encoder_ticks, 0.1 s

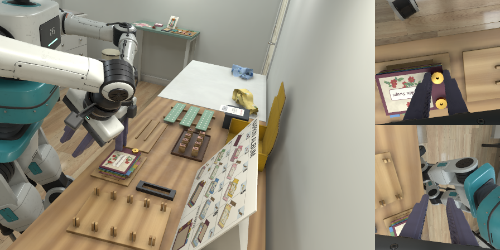R joints -15 112 8 106 -41 95 -38, 277 -355 215, -42 38 -82, -68 47 57, 34. L joints 88 -4 -100 86 88 -80 -111, 377 -94 52, 0 0 -100, 36 93 0, 22. Torso joints 356. Base. Camera 426 -960 620, 18 86 -47, 98 -12 14
1874,3327,2138,3250,1578,3126,1611,34,3047,2004,907,3027,3054,1140,788,22,356,0,0,2048

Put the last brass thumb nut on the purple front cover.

1873,3327,2138,3251,1578,3125,1611,34,3045,2005,909,3027,3051,1139,464,13,356,0,0,2048
